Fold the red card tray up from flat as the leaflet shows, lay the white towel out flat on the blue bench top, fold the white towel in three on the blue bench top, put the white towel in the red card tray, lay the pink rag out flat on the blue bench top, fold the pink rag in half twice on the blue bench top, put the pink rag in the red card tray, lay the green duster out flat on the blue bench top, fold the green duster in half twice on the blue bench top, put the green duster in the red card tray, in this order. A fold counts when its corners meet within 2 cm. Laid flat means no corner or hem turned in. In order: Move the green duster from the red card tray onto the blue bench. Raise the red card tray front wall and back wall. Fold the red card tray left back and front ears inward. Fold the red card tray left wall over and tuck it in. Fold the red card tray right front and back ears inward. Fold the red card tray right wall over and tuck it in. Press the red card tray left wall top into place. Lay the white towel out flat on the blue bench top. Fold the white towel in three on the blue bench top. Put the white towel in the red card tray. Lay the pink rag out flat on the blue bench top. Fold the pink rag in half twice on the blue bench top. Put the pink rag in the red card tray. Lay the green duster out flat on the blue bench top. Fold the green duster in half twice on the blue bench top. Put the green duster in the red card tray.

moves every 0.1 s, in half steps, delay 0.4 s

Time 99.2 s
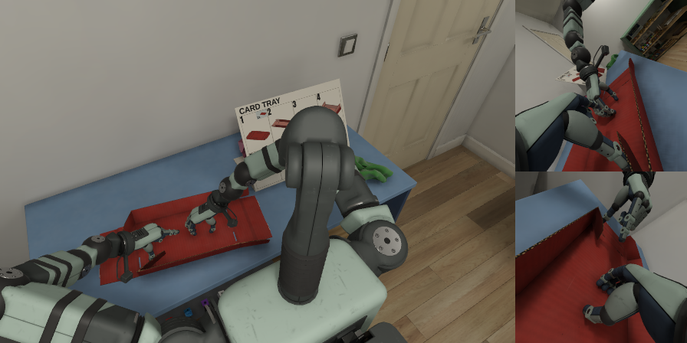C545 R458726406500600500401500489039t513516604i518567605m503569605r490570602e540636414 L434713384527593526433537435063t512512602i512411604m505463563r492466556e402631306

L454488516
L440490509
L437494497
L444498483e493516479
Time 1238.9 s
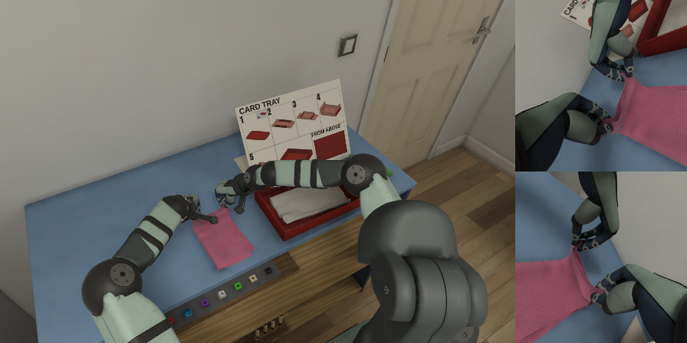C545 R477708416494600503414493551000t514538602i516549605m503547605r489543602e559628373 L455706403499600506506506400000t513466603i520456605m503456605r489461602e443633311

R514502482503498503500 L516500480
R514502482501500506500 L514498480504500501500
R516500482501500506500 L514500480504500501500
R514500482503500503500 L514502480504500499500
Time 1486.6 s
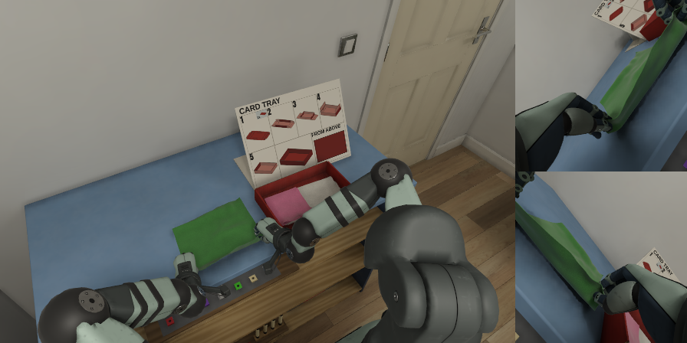C545 R504719393480593530447464577000t512541601i517548605m503544604r489541602e575640381 L456720367488593534530536412000t512463605i519455606m504459606r489461602e436628297

hold
L502498501
R502500500
L504498501
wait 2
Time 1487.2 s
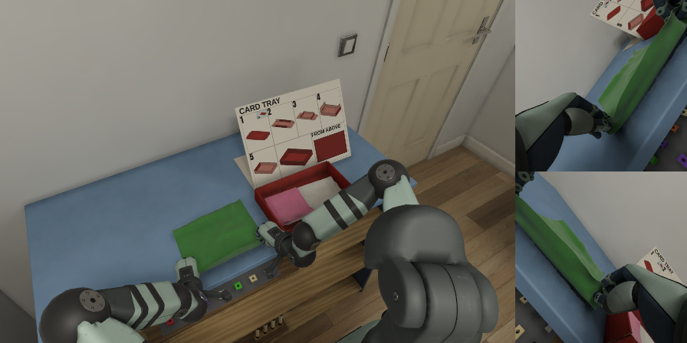C545 R504720393480593530447464577000t512541601i517548605m503544604r489541602e575640381 L456721366488593533530536411000t512463605i519455606m504459606r489461602e436628297

hold
R508508483498500499500e499512504 L508510483498500499500
R514520472495500497500 L515520471
R511520477 L513516476496500499500
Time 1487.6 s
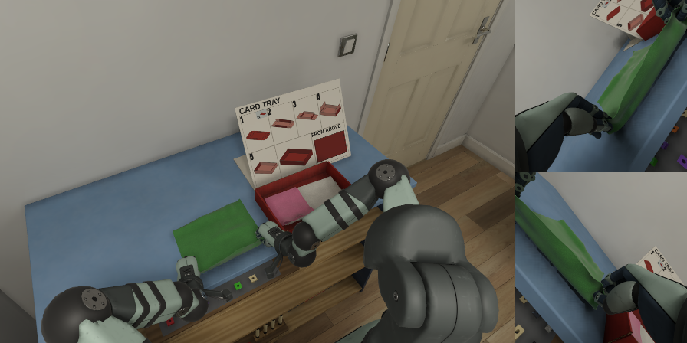C545 R505720394480593530447464577000t512541601i517548605m503544604r489541602e575640381 L456720367488593533530535411000t512463605i519455606m504459606r489461602e437628297

R507512486497500497500 L506510484
R506508490497500497500 L506506490496500499500
R506506490495500497500 L506508490495500497500t503477490
R508504490495500497500t502504499i500491497m501499500r500502500 L506504490495500497500t502483494i498513495m500504497r500498500
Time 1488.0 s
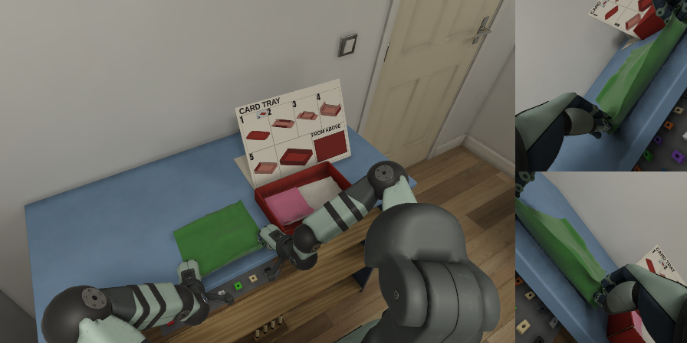C545 R506723390481594528447466577000t512541601i517548605m503544604r489541602e574643382 L458723363489594532530534411000t512463605i519455606m504459606r489461602e436630298

R506500492495500497500t502495502i500497499m500502501r500506500 L506500490493500498500t501491497i498509497m499503498
R504498493495500497500t501487504i501503500m500507501r500509500 L504498493491500498500t500502499i499501499m499497499r500494500
R502498493495500495500t501488504i500500499m500505501r500506500 L502498493493500498500t500499499i499505498m500501499r500498500
R504498493495500495500t501486503i500504500m500507501r500507500 L500498494496500499500t501502499i499501499m500498499r500496500
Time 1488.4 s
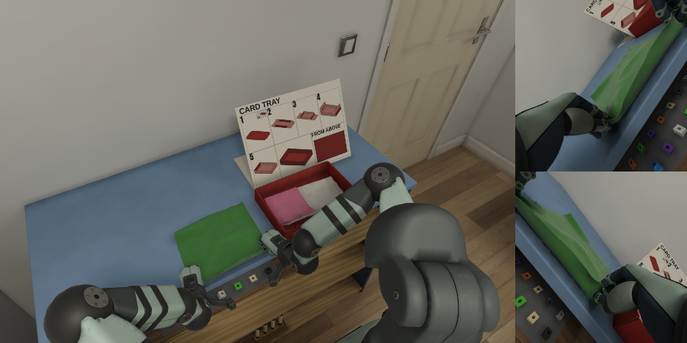C545 R507725388483595525446470578000t512541601i517548605m503544604r489541602e573643382 L459725361490595529531531410000t512463605i519455606m504459606r489461602e437630298

R504498491495500497500t500495501i500502500m500502500r500502500 L500498494496500499500t502498498i499502499m500500499r500499500
R504498491496500499500t500495500i500505500m500504500r500505500 L505496495496500499500t502501498i500495499m500496499r500496500
R506496490498500499500t500500499i500501500m501500500r500501500 L507496494496500499500t503498498i500497499m500499500r500499500
R506496492498500499500t500497500i500504500m500504500r500504500 L506496492496500499500t503501498i500490498m500496500r500496500
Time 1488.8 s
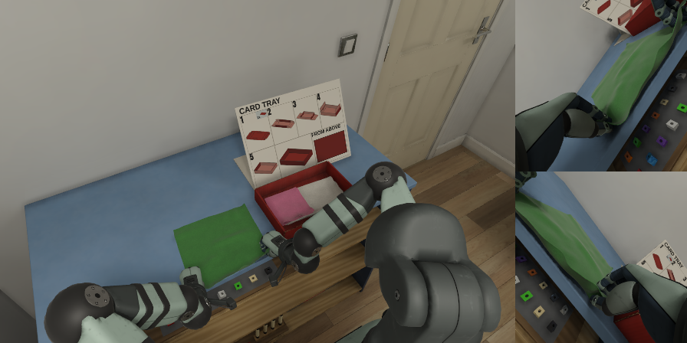C545 R508725387486597522445474580006t513531604i518549605m503549605r489549602e573642381 L460725360492597524531525408000t511466605i518457606m503457606r489457602e437628298

R507498494498500499500t500499500i500501500m500501500r500502500 L504496491498500499500t502502499i500492498
R506498492t500496500i500504500m500505500r500505500 L502496491t500506500i500492499m500494500r500494500
R506498492500500498500t500493500i500507500m500507500r500507500 L502498491498500500500t499509501i500494501m500492500r500492500
Rt500491500i500509500m500509500r500508500 L502498493t499511502i500493502m500490501r500489500
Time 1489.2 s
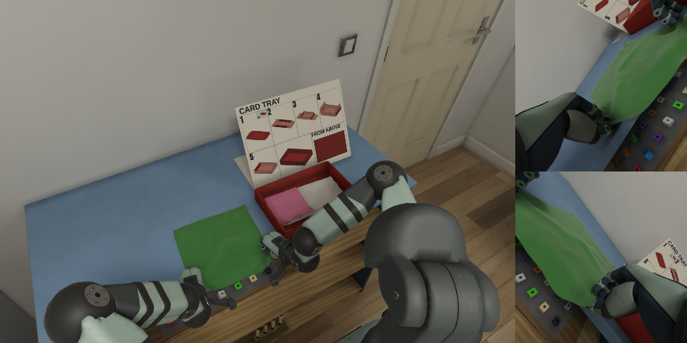C545 R509725385487597519445477580014t513526604i518553605m504553605r489553602e574641381 L460724359492598521531522408000t513467603i517455605m503454605r489455602e438626298

Rm500506500r500506500 Lt499512501i500492501m500489500r500488500
Lt500509501i500492501m500491500r500491500
Ri500501500 Lt500506500
R501498496
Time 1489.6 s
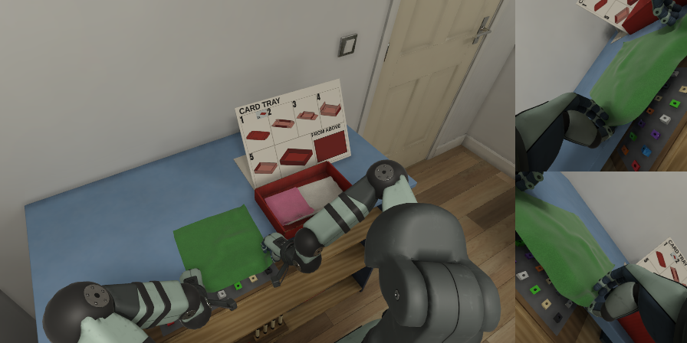C545 R510725384488598518444479580025t513521604i518558605m503559605r489559602e574640381 L460724357493598519531520407014t513473603i517445604m503447605r489448602e439625298

Lr500499500
hold
R501502498t500498500i500502500m500502500r500502500 L502502500t500502500i500498500m500498500r500498500
R499506496502500501500 L502508500502500500500
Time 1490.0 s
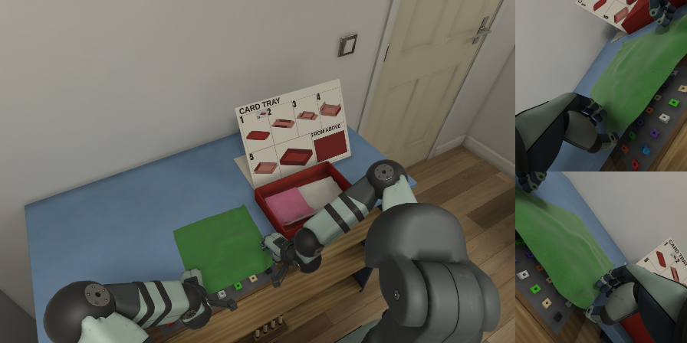C545 R510725384488598518445479580035t513515604i518563605m503563605r489563602e574640381 L461724357493598519531520407034t513484604i517437605m503437605r489437602e439625298

R499508496503500503500t500497500i500503500m500503500r500503500 L502510500504500501500t500503500i500497500m500497500r500497500
R499508496503500503500 L500510500505500503500t500503500r500497500
R499508496t500498500i500502500m500502500r500502500 L502508501504500501500i500498500m500498500
R499508496502500501500 L504508499504500501500
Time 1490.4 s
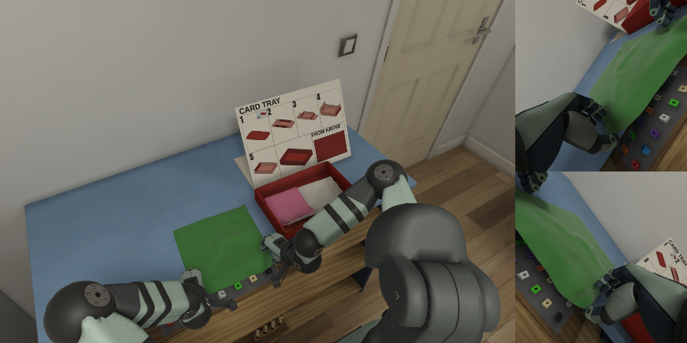C545 R510725384488598518445478580037t512515604i518564605m503564605r489564602e573641381 L461724357493598519531521407036t513485604i517436605m503436605r489436602e438626298

R500508498504500501500t500499500i500501500m500501500r500502500 L503510497t500501500i500499500m500499500r500499500
R501508498m500501500r500501500 L503510497t500501500
R500504498t500497500i500502500m500502500r500503500 L502508500502500500500t500503500i500498500m500498500r500497500
R498504500500500502500m500503500r500502500 L500506502i500498500m500497500r500498500
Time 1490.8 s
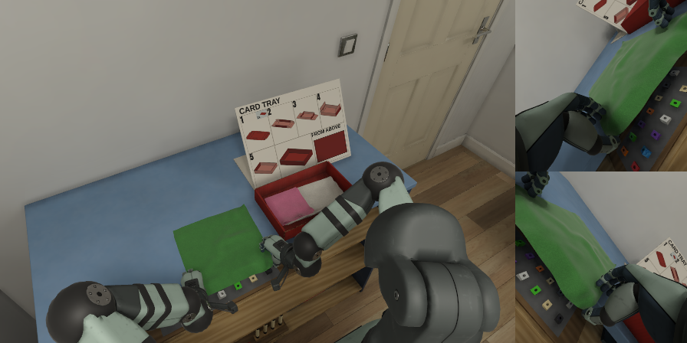C545 R510727384486597520445476580042t512512604i518567605m503567605r489567602e572643381 L461727358492597522531524408042t512488604i517433605m503433605r489433602e438629299

R497504503t500497500i500503500m500504500r500503500 L497506505t500503500i500497500m501496501r500497500
R499504504t500497500i500503500m500504500 L498506507t500503500i500497500m501495501r500498500
R500504506i500503500m500504501r500502500 L497504505i500497500m501495501r500497500
R499502504t500497500i500503500m500505501r500503500 L497506503t500503500i500496500m500495501r500497500
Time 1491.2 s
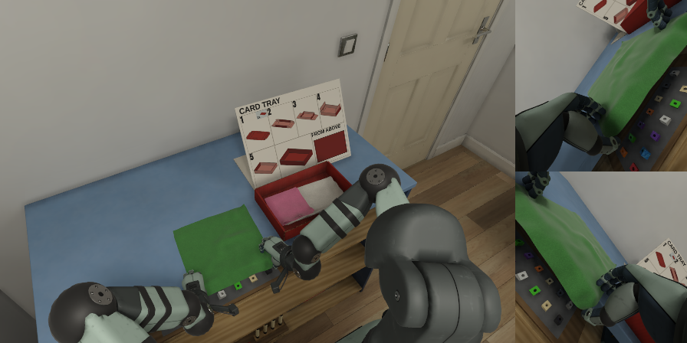C545 R509728384486597522445474579044t512511604i518568605m503568605r489569602e571644381 L461728358492597524531526408045t512489604i517432605m503432604r489431602e437631300

R499502504i500503500 L497506503i500496500m500496501
R499504504t500497500i500503500m500505500r500503500 L497506503498500500500t500503500i500495500m500495501r500497500
Rm500504500 L497506503
R500502500 Lm499497501
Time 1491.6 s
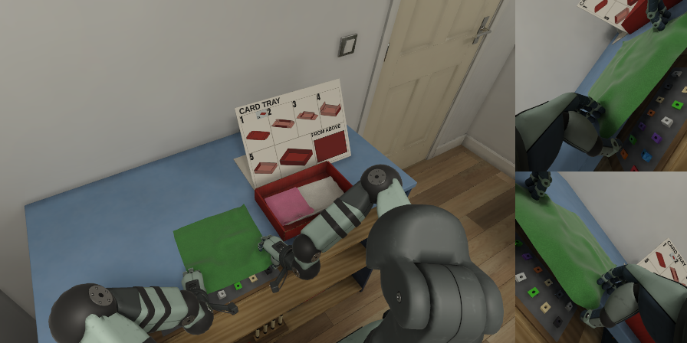C545 R509729385485596522445473579051t512508605i518571605m503572605r489571602e572644382 L460729359492597525531526409051t512492604i518429605m504428605r489428602e437631300

Lm499500501
Rm500500501
Rm500499500 Lm500502501
R501500498m500498500 Lm500503500
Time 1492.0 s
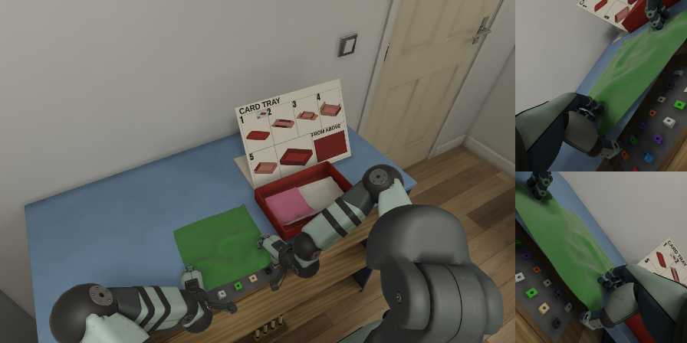C545 R509729386485596522445473579058t512505605i518574605m503577605r489574602e572645382 L460729360491596525531526409059t512495604i518424605m504422605r489425602e437632300

R505492486 L504494491i500501500m500504500
R510482475t501501500i500498500m500499500r500499500 L509484479t500499500m500501500r500501500
R511470470m500496500 L510470475i500504500m500503500r500502500
R512460472t501506500i500496500m500498500r500495500 L510460475t501495500i500502500m500501500r500504500
R502452491t500501500i500499500m500499500r500499500e489444480 L505452495502500500500t501482499i500509500m500505499e505468480
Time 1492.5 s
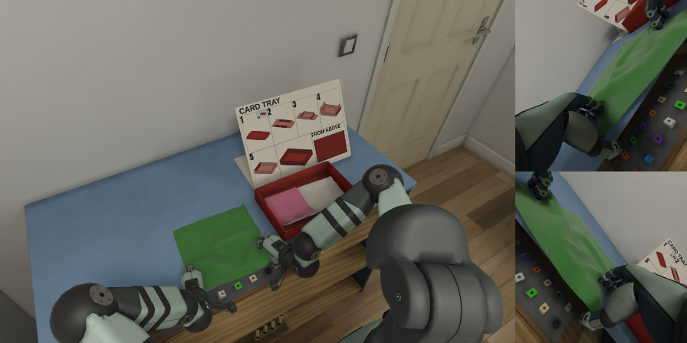C545 R509729385485596522445474579058t512504605i518575605m503577605r489575602e572644382 L460729359491597524531526408060t512496604i518424605m503423605r489425602e437631300

R488448517502500501500t500503500i500496500m500497500r500497500 L495448522502500501500t500498500i500502500m500502500r500502500
R477464539504500501500t500503500i500496500m500495500r500497500 L484464543502500501500t500499500i500504500m500505500r500504500
R470484555505502503500t500504500i500495500r500495500 L480484559505500503500t500503500i500503500m500505500r500505500
R468496562t500504500i500496500m500495500r500495500 L475492564t500499500i500505500m500505500r500505500
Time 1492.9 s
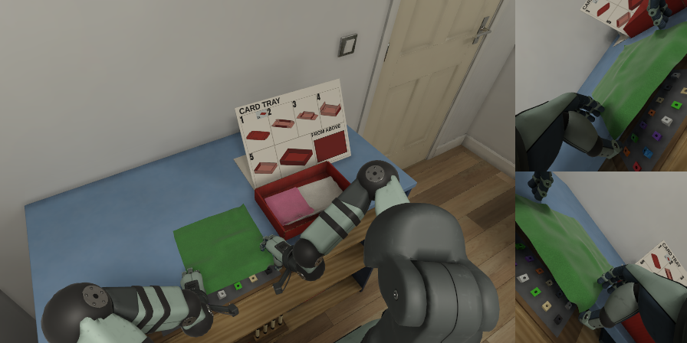C545 R510721381485596522445474579052t513508605i518572605m503574605r489571602e568636379 L461721356492597525531526409051t513490604i518427605m503426605r489428602e438624296

R470500561503500503500t500504500i500496500m500495500r500495500 L472492563504500501500t500497500i500505500m500505500r500504500
R471496559505498503500t500504500i500496500m500495500 L474492560506500500500t500496500i500504500m500505500r500503500
R470494555505498503500t500504500i500496500m500495500r500496500 L473494558505500503500t500492499i500505499m500502499r500504500e498524517
R469498555503500503500t500502500i500499500m500498500 L474502560504500501500t501480496i500511498m500505499
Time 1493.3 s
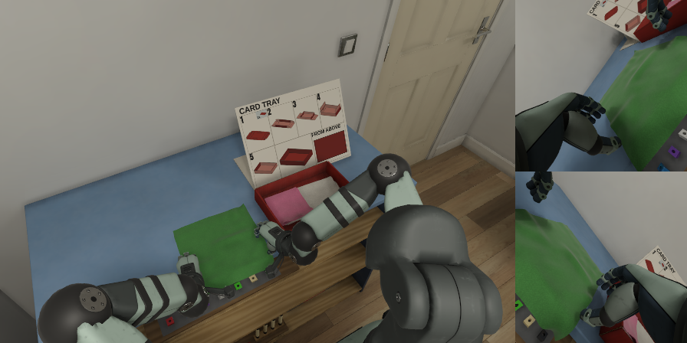C545 R504716392484596524446471579045t513511605i518567605m503569605r489567602e573634379 L457716368490596527531529409043t513488604i517433605m503432605r489433602e439623296

R467506556t500511498i500494499m500497499r500497500 L476510560t500500501i500502500m500502500
R465510558502500501500t499500500i500499500m500499500 L474512562502500501500t500502501i500500501m500504501r500502500
R465510558t500502500i500497500m500496500r500497500 L471512565t500499500i500501500m500501500r500503500
R468510560t500502500i500499500m500499500 L469512564502500501500t500501500i500500501m500500501r500502500
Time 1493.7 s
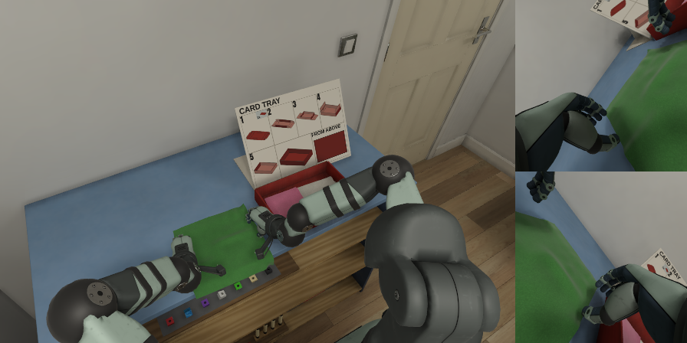C545 R497716406482595527446468578036t513515605i518563605m504564605r489563602e575637380 L450715382490595530530532410029t513480603i517440605m504436604r489437602e439627300

R468510560502500501500t501516496i500492498m500496499 L471512559i500501500m500502500r500502500
R473514548t500501500i500499500m500498500 L479520547t500495499i500503499
R481522532500500502500t500506499i500496500m500497500 L485526533t500502501i500500499
R491522515t499493502i500503501m500500501 L491522515i500499500
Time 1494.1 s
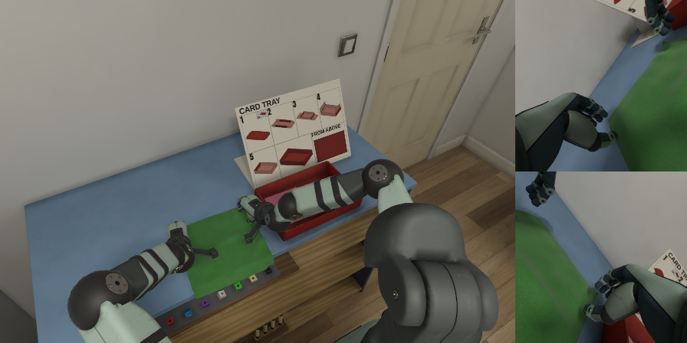C545 R489718419482594528446467578029t513518604i518560605m504561605r489560602e570641380 L444718396489594531530533411024t513477604i517442605m504439605r489440602e442633307

R499514504t500495501 L499512502
R501510498 L501508498t500502500
R501508496 L501508498
R501506496 L500508498
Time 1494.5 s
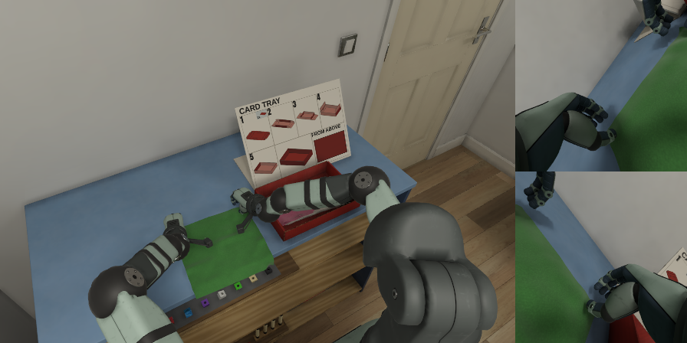C545 R484723428481594528447466578019t513525603i518556605m504558605r489559602e565646380 L440724404489594531530533411024t513478604i517442605m504441605r489441602e445640312

hold
hold
hold
Lt499503500
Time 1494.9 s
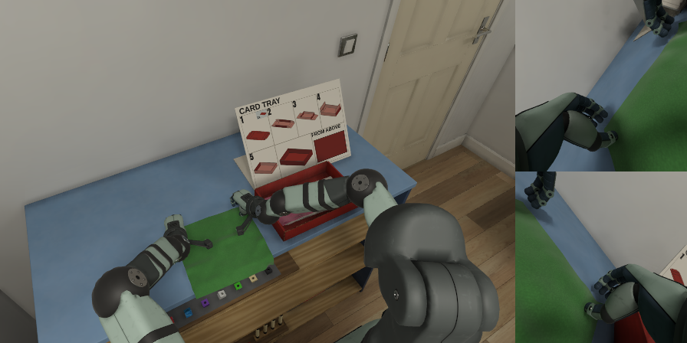C545 R484725427481594528447466577026t513520604i518558605m504559605r489559602e564647380 L440725404489594532530534411025t513479604i518441605m504441605r489441602e445641313

R499502502 L500504500t499503501
R498502507t500499501 L497504505
R496504509 L494504508t500503501
R495504512 L492506510
R495506512 L492506510t500503500
R495504514t500498500 L493508512
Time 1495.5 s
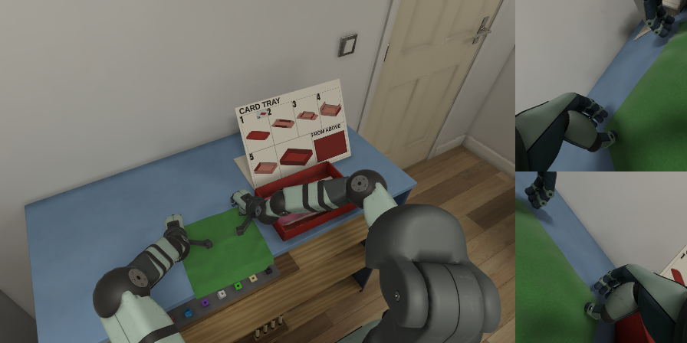C545 R484725428481594528447466578025t513521604i518558605m504559605r489559602e563647380 L440725405489594532530534411026t513479604i518441605m504441605r489441602e445642313

R495504514t500497500 L493508512
R494506516e494518500 L494508510
R495506512 L496508507
R500506506t500497501
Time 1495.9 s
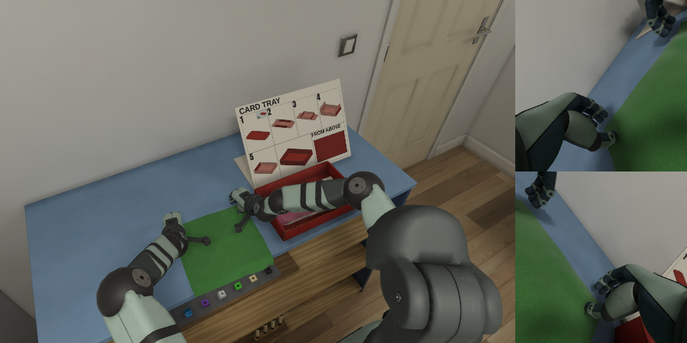C545 R483725431481594528447466578025t513521605i518558605m504559605r489559602e562648380 L438725408489594532530534411027t513480604i518441605m504441605r489441602e446644315

hold
Rt499497501 Lt499503501
hold
Rt499496500
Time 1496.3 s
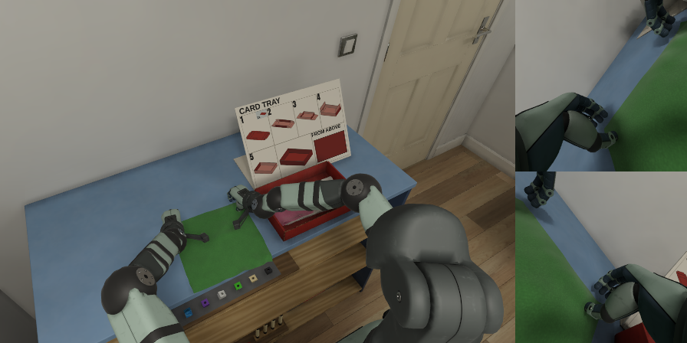C545 R482725433481594528447466578025t513521604i518558605m504559605r489559602e561650380 L437725410489594532530534411027t513480604i518441605m504441605r489441602e447645316

R500506502
R499506504
R498506507
R500500506 L502500500
R501484504 L502484500
R506470492t500497501i500501501r500501500 L506470490t500504500i500499500r500499500
R515462471502500501500t500500501i500501500 L514462472502500501500t500501500
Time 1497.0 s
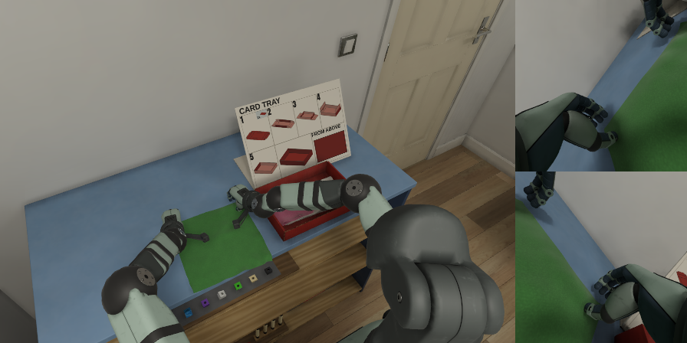C545 R481725433481594528447466578027t513519604i518558605m504559605r489559602e561651380 L437725410489594532530534411027t512480605i518441605m504441605r489441602e447645316

R524464455t500501500i500502500m500501500r500502500 L522464455504500501500m500499500r500498500
R526468448502500501500 L523468451t501499500i500499500e482470469
R530478445502500501500m500502500 L525480442502502501500i500498500m500498500r500498500
R534492440502498501500i500501500 L530496424502504501500
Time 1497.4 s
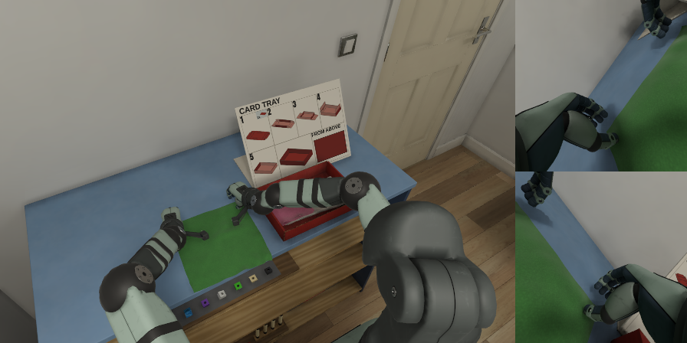C545 R482721433481594528447466578030t512516605i518559605m504559605r489560602e563646380 L438721409489594531530533411030t512483605i518441605m504441605r489440602e446639313

R540498436502496501500t500499500i500501500m500502500r500501500 L535506411504504501500t500501500i500498500m500498500
R541500434502496501500e534494504 L539508408504504501500r500499500
R541502432502498501500t500498500i500501500r500502500 L541506407504504501500t500502500i500499500m500498500r500498500
R542504436502498501500i500501500m500501500 L544504411504504501500i500499500
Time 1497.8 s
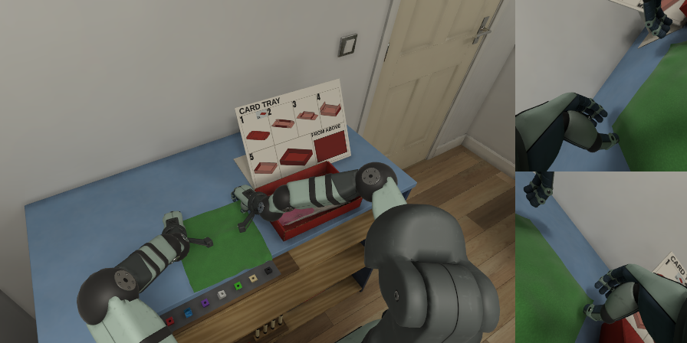C545 R488715422479593530447464577030t512518605i518561605m504561605r489561602e571639380 L443716397488593534529536411031t513483605i518439605m504439605r489438602e441632305

R544504435502496501500i500502500m500501500 L541508417504506501500t500502500i500498500m500498500e476504471
R544506435502496501500i500501500 L534516432504506501500
R540506438503496503500t500498500i500502500m500502500r500501500 L530524441504504501500t500502500i500498500m500498500r500498500
R533512444503496503500i500501500 L528524448506504500500m500499500e475548492
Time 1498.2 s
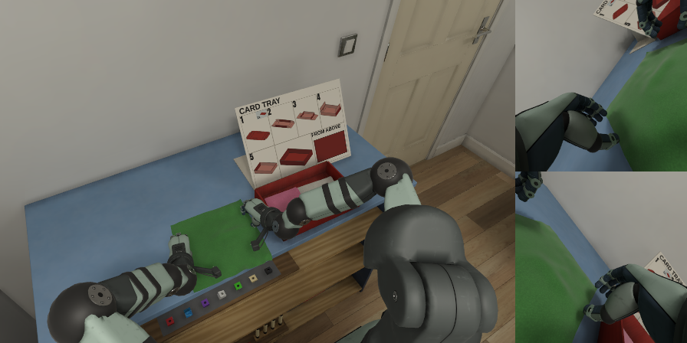C545 R496716408477592532446461575032t512517605i518562605m503562605r489563602e577638381 L452717377488592538526539412034t513484605i518437605m504437605r489437602e436628296

R529516450503496503500t500499500m500501500 L523522453506504500500r500499500e468566487
R530522447505496503500t500499500i500501500m500501500r500502500 L509512471
R530522447505496503500 L501502489
R520514466
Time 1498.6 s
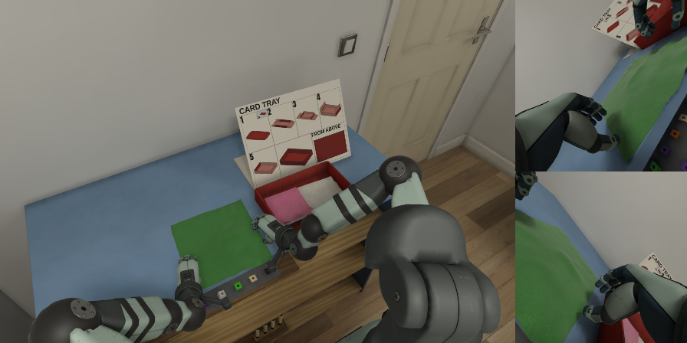C545 R505717394474591533444458572035t512515605i518564605m503564606r489564602e581638381 L459721362489590541522543412038t512486605i518435605m503435605r489435602e431634293

Re497508503
hold
R499498496
L501500498
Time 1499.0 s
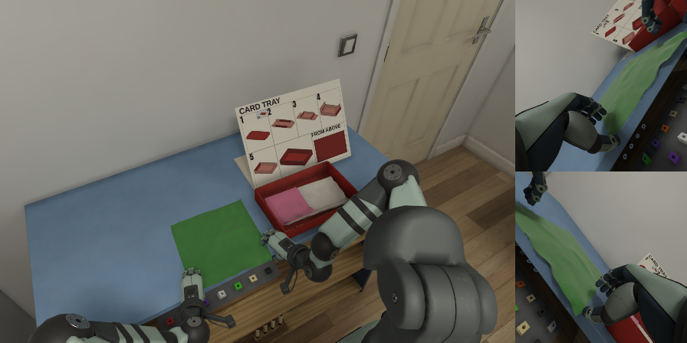C545 R511722384471589535443455569038t512514605i518565605m503565606r489565602e580642382 L461723357489589543521545413039t512486605i518435605m503435605r489435602e429640292

hold
hold
hold
hold
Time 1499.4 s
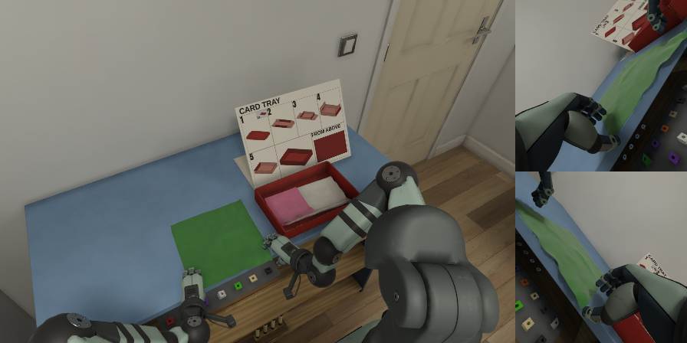C545 R512722383471589535443455569038t512514605i518565605m503565606r489566602e581643382 L461723358489589543521545413039t512486605i518435605m503435605r489435602e429640292

L501500496
hold
hold
L503500497
hold
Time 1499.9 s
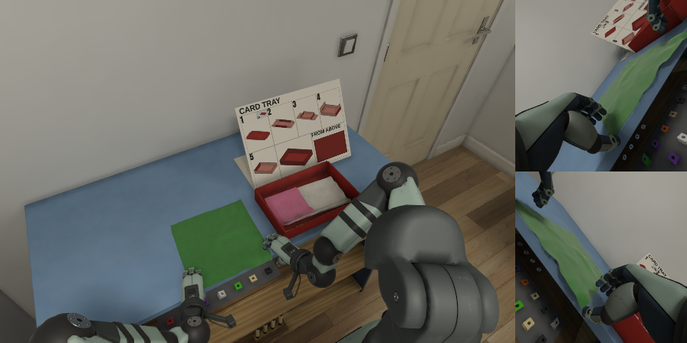C545 R512722383471589535443455569038t512514605i518565605m503565606r489566602e581643382 L461723358489589544521545413039t512486605i518435605m503435605r489435602e429640292

L501500498
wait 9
R487480522498502499500t501501500i500499500m500498500r500498500e513496501
R474462546495504495500t501502500i500498500
R466468560495506495500t501504500r500497500e507482496
R457480566497506497500t501510498i500495499m500498499
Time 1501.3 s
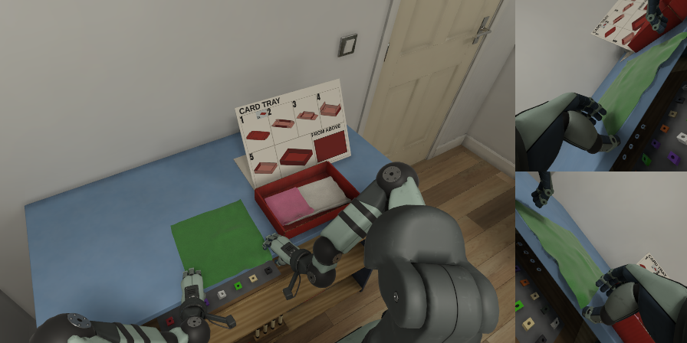C545 R512722383471589535443455569038t512514605i518565605m503565606r489566602e581643382 L461723358489589544521545413039t512486605i518435605m503435605r489435602e429640292

R454486569498506499500t500501500i499500500m500499500r500498500
R454488569496506499500t500506499i500497500m500497500r500498500
R456488571495506497500t499497500i500500501m500499500
R460490570497506497500t500502500i500499500e473508501
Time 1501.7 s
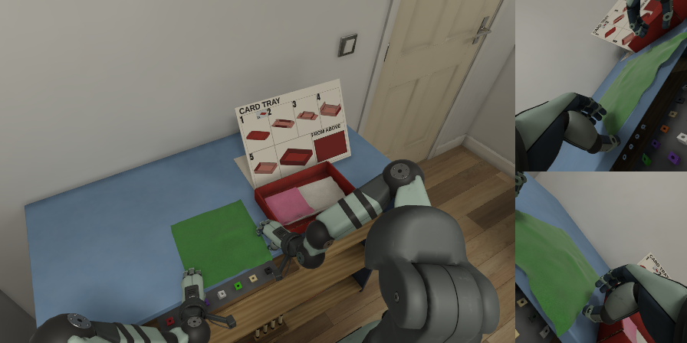C545 R504716396476591533445459573032t513518605i518562605m503563605r489563602e582640382 L461723357489589544521545413039t512486605i518435605m503435605r489435602e429640292

R467498564t500497500i500499500m500499500r500499500
R472510561498500499500t500499501r500499500
R473516558t500502500i500497500m500499500
R473516556498500500500t500500501i500499500m500499500r500499500
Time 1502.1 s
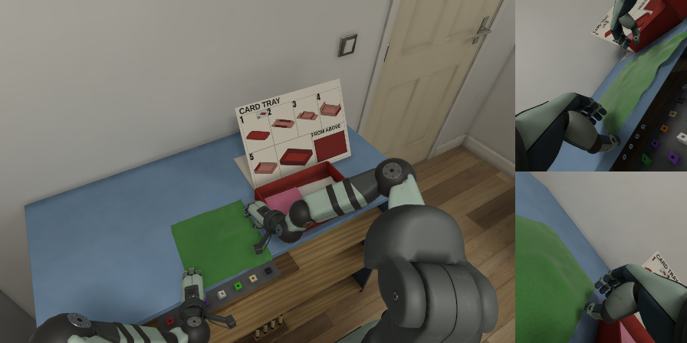C545 R494714412479593531447463576028t513520604i518561605m503561605r489561602e577640381 L461723357490589543521545413039t512486605i518435605m503435605r489435602e429641292

R472518554498500499500m500499500
R472516554t500499500
R477520541
R484524527
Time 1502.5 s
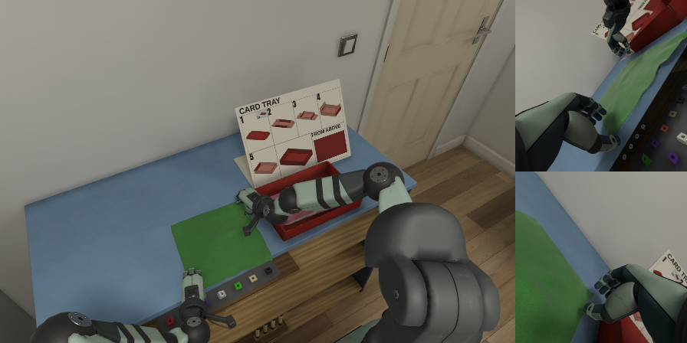C545 R488717425480594529447465577026t513521605i518558605m504560605r489560602e571644381 L461723358489589543521545413039t512486605i518435605m503435605r489435602e429641293

R492520510
R500512500
R503510497
R502510500
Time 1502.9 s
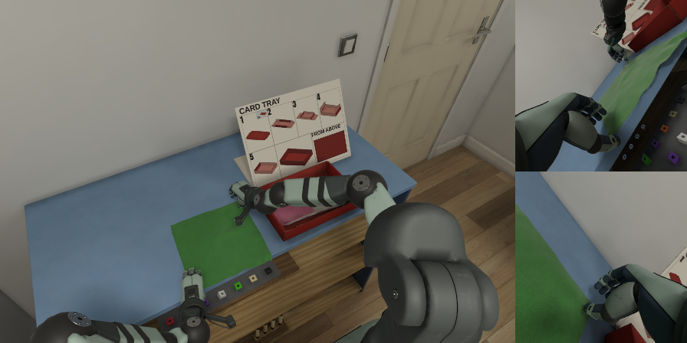C545 R482722435481594528447466577027t513520605i518559605m504559605r489560602e563650380 L461723358489589543521545413039t512486605i518435605m503435605r489435602e429641292

R500506502
R500504506
R498504509
R498506509
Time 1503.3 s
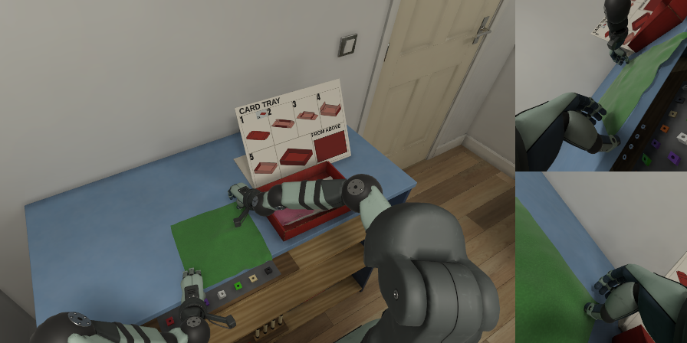C545 R482725435481594529447465577026t513521604i518559605m504559605r489560602e562652380 L461723357489589544521545413039t512486605i518435605m503435605r489435602e429641292

R496506507
R496506507t499497501
hold
hold
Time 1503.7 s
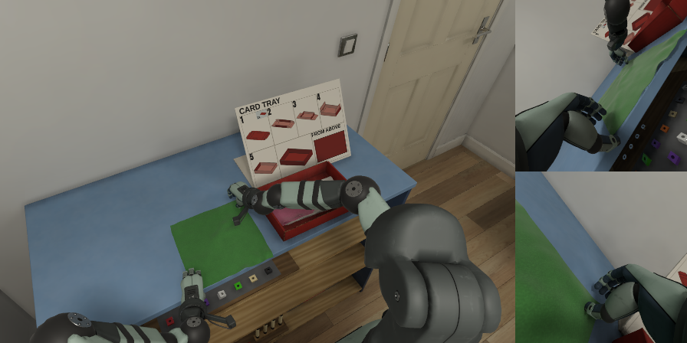C545 R481725437481594529447465577025t513521604i518559605m504559605r489560602e561652380 L461723357489589544521545413039t512486605i518435605m503435605r489435602e429641292

hold
R504490499t500496500
R505472497t500495500i500501500m500501500e511488501
R512462481t500497500
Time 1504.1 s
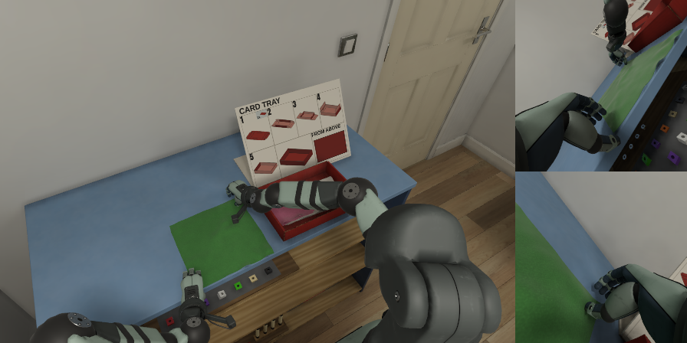C545 R480725438481594529447465577025t513521604i518559605m504559605r489560602e560653380 L461723357489589544521545413039t512486605i518435605m503435605r489435602e429641292

R521464462t500499500r500501500
R527470450502500501500t500501500i500501500m500501500
R530478445503500503500t501500500i500501500m500501500r500502500
R534488438i500501500
